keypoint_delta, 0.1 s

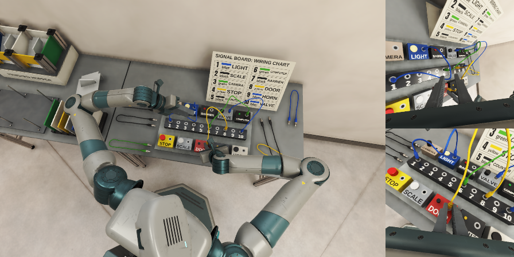R 76 1081 312, -15 82 55, 97 0 26, 12. L -20 950 431, 70 71 3, 71 -70 -7, 28. Base. Camera 1157, 0 94 35, 100 0 0

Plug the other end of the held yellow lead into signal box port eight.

R500502500513501502490501496 L500500500500501501500501501 B500500500
